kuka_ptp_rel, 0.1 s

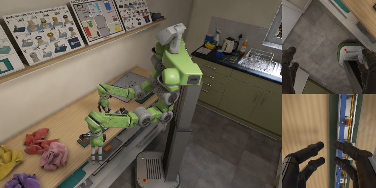R joints -12 3 38 71 122 145 -7, 519 -104 965, 1 1 -100, -78 62 -1, 18, tips 18 -17 147, 18 17 147, -18 16 146, -18 -17 146. L joints 29 2 93 24 75 -165 136, 480 422 1146, 0 0 -100, 0 -100 0, 126, tips 18 74 147, 18 -74 147, -18 -74 147, -18 74 147. Torso joints 818. Base. Camera 311 1092 2068, -6 -80 -60, -100 4 5

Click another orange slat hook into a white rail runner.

R: PTP_REL {A1 3.35, A2 -2.64, A3 1.67, A4 1.16, A5 -0.31, A6 0.43, A7 -3.68}
R: GRIP(17.8)
